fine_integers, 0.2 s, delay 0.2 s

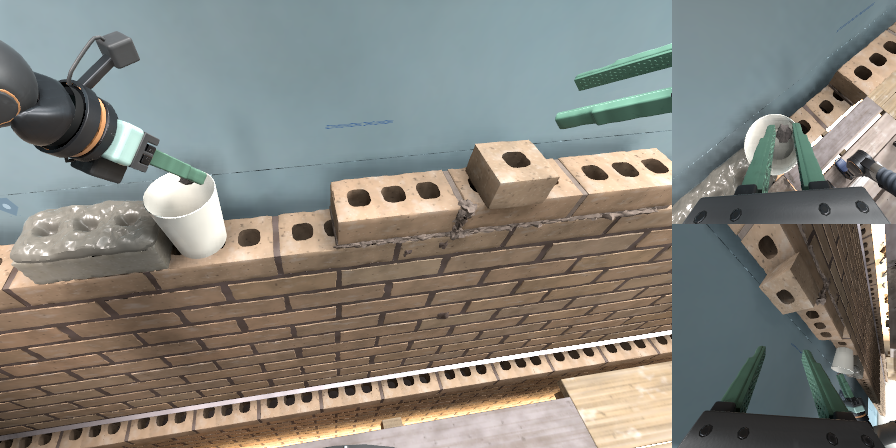R 431 -335 1167, 65 42 -63, -70 65 -28, 53. L 499 135 1060, 45 -33 -83, -59 -81 0, 24. Camera 116 -11 1376, 64 -9 -76, -15 -99 0
43129,-33452,116696,-10378,20078,1079,5302,49931,13540,106031,27008,-8704,8285,2420

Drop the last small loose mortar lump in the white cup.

44593,-31790,113453,-18046,16613,-3063,5002,50255,15795,103809,27344,-8191,8415,2323
